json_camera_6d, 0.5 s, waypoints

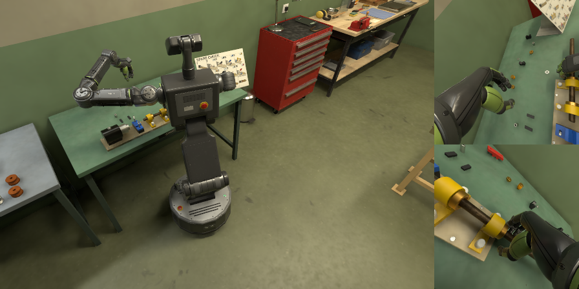R -345 -238 1772, 0 70 71, -66 -53 53, 40, tips 15 19 124, 21 74 125, 4 74 125, -12 75 122, -27 77 109. L -565 -429 1590, 0 70 71, -20 70 -69, 26, tips 15 -26 124, 24 -67 125, 6 -67 125, -10 -40 66, -21 -39 59. Base. Camera 1980, 0 -71 -71
{"right": {"position": [-0.345, -0.238, 1.772], "rotation": [-0.750, 0.470, -0.466, -0.662, -0.535, 0.526], "gripper": 0.040, "thumb": [0.015, 0.019, 0.124], "index": [0.021, 0.074, 0.125], "middle": [0.004, 0.074, 0.125], "ring": [-0.012, 0.075, 0.122], "little": [-0.027, 0.077, 0.109]}, "left": {"position": [-0.565, -0.429, 1.590], "rotation": [0.980, 0.140, -0.143, -0.201, 0.697, -0.689], "gripper": 0.026, "thumb": [0.015, -0.026, 0.124], "index": [0.024, -0.067, 0.125], "middle": [0.006, -0.067, 0.125], "ring": [-0.010, -0.040, 0.066], "little": [-0.021, -0.039, 0.059]}, "base": [0.000, 0.000, 0.000]}

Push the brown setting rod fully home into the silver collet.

{"right": {"position": [-0.214, -0.314, 1.848], "rotation": [-0.775, 0.445, -0.448, -0.631, -0.553, 0.543], "gripper": 0.040, "thumb": [0.015, 0.019, 0.124], "index": [0.021, 0.075, 0.125], "middle": [0.004, 0.073, 0.125], "ring": [-0.012, 0.075, 0.122], "little": [-0.027, 0.077, 0.109]}, "left": {"position": [-0.564, -0.430, 1.589], "rotation": [0.980, 0.141, -0.143, -0.201, 0.696, -0.690], "gripper": 0.026, "thumb": [0.014, -0.026, 0.124], "index": [0.024, -0.067, 0.126], "middle": [0.007, -0.067, 0.125], "ring": [-0.010, -0.040, 0.066], "little": [-0.021, -0.039, 0.059]}, "base": [0.000, 0.000, 0.000]}
